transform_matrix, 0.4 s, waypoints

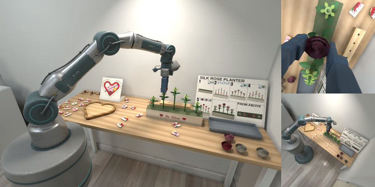R 535 -481 211, 0 0 -100, 100 -5 0, 43. Base. Camera -399 -583 600, 87 25 -41, 27 -96 -2
matrix: 0.053 0.999 -0.001 0.535 0.999 -0.053 0.002 -0.481 0.002 -0.001 -1.000 0.211; gripper: 0.043
base: 0.000 0.000 0.000

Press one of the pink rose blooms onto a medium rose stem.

matrix: 0.052 0.999 -0.002 0.536 0.999 -0.052 0.003 -0.480 0.003 -0.002 -1.000 0.203; gripper: 0.034
